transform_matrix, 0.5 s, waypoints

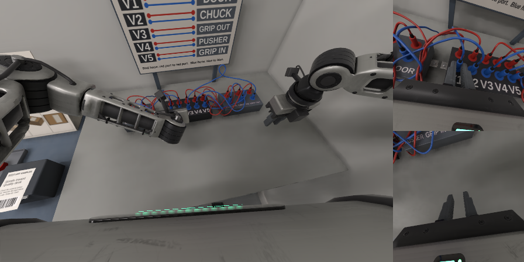R 363 -277 108, 14 2 -99, 14 -99 0, 23. L 480 76 60, 84 13 -53, 15 -99 0, 12. Base. Head -3 57. Camera 110 -4 467, 54 -3 -84, -6 -100 0
right matrix: 0.980 0.144 0.141 0.363 0.142 -0.990 0.022 -0.277 0.142 -0.002 -0.990 0.108; gripper: 0.023
left matrix: 0.527 0.149 0.837 0.480 0.075 -0.989 0.128 0.076 0.846 -0.005 -0.532 0.060; gripper: 0.012
base: 0.000 0.000 0.000
head: -0.059 1.001

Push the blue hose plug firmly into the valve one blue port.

right matrix: 0.979 0.144 0.141 0.363 0.142 -0.990 0.023 -0.277 0.143 -0.002 -0.990 0.108
left matrix: 0.531 0.147 0.835 0.481 0.077 -0.989 0.126 0.076 0.844 -0.002 -0.536 0.062; gripper: 0.000
head: -0.057 0.998
